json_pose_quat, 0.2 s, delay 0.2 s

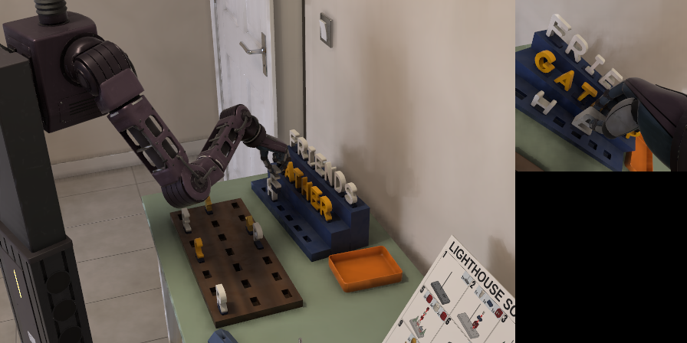R 499 -199 170, 5 -2 -100, 95 -31 5, 8, tips 13 29 104, 21 49 105, 5 50 105, -8 35 47, -18 35 42. Base. Camera -541 -1447 1063, 54 69 -48, 77 -64 -4
{"arm": {"position": [0.499, -0.199, 0.170], "rotation": [0.020, 0.809, 0.588, 0.014], "gripper": 0.008, "thumb": [0.013, 0.029, 0.104], "index": [0.021, 0.049, 0.105], "middle": [0.005, 0.050, 0.105], "ring": [-0.008, 0.035, 0.047], "little": [-0.018, 0.035, 0.042]}, "base": [0.000, 0.000, 0.000]}

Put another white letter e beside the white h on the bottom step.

{"arm": {"position": [0.529, -0.184, 0.142], "rotation": [0.020, 0.805, 0.593, 0.013], "gripper": 0.000, "thumb": [0.015, 0.050, 0.095], "index": [0.018, 0.038, 0.100], "middle": [0.005, 0.042, 0.101], "ring": [-0.009, 0.035, 0.047]}}
